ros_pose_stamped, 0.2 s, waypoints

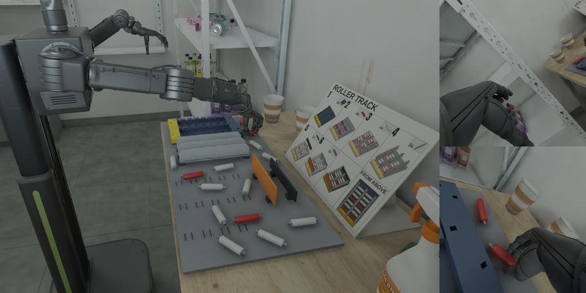R 689 -57 24, 0 0 -100, 93 36 0, 15, tips 13 24 104, 20 52 106, 5 52 105, -9 34 55, -18 33 50. L 389 441 280, 31 0 -95, -95 0 -31, 81, tips 13 10 103, 18 -89 104, 3 -90 105, -11 -90 102, -24 -88 86. Base. Camera 252 -1100 541, 25 85 -46, 96 -28 0
right_pose: {position: {x: 0.6893, y: -0.0565, z: 0.0236}, orientation: {x: 0.565, y: 0.825, z: -0.001, w: 0.001}}
right_gripper: {position: 0.0152}
right_thumb: {thumb_x: 0.0129, thumb_y: 0.0242, thumb_z: 0.1044}
right_index: {index_x: 0.0200, index_y: 0.0518, index_z: 0.1056}
right_middle: {middle_x: 0.0052, middle_y: 0.0522, middle_z: 0.1053}
right_ring: {ring_x: -0.0087, ring_y: 0.0338, ring_z: 0.0552}
right_little: {little_x: -0.0181, little_y: 0.0329, little_z: 0.0504}
left_pose: {position: {x: 0.3895, y: 0.4412, z: 0.2800}, orientation: {x: -0.699, y: 0.698, z: -0.110, w: 0.112}}
left_gripper: {position: 0.0806}
left_thumb: {thumb_x: 0.0127, thumb_y: 0.0103, thumb_z: 0.1033}
left_index: {index_x: 0.0177, index_y: -0.0890, index_z: 0.1043}
left_middle: {middle_x: 0.0033, middle_y: -0.0895, middle_z: 0.1052}
left_ring: {ring_x: -0.0106, ring_y: -0.0901, ring_z: 0.1021}
left_little: {little_x: -0.0237, little_y: -0.0879, little_z: 0.0857}
base: {forward: 0.0000, left: 0.0000, turn_left: 0.000}

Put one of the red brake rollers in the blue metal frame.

right_pose: {position: {x: 0.6886, y: -0.0559, z: 0.0367}, orientation: {x: 0.565, y: 0.825, z: -0.001, w: 0.002}}
right_gripper: {position: 0.0006}
right_thumb: {thumb_x: 0.0139, thumb_y: 0.0362, thumb_z: 0.1014}
right_index: {index_x: 0.0190, index_y: 0.0468, index_z: 0.1036}
right_middle: {middle_x: 0.0052, middle_y: 0.0472, middle_z: 0.1033}
right_ring: {ring_x: -0.0087, ring_y: 0.0338, ring_z: 0.0524}
right_little: {little_x: -0.0170, little_y: 0.0328, little_z: 0.0485}
left_pose: {position: {x: 0.3894, y: 0.4412, z: 0.2801}, orientation: {x: -0.699, y: 0.698, z: -0.111, w: 0.112}}
left_thumb: {thumb_x: 0.0126, thumb_y: 0.0103, thumb_z: 0.1033}
base: {forward: 0.0000, left: -0.0001, turn_left: 0.000}
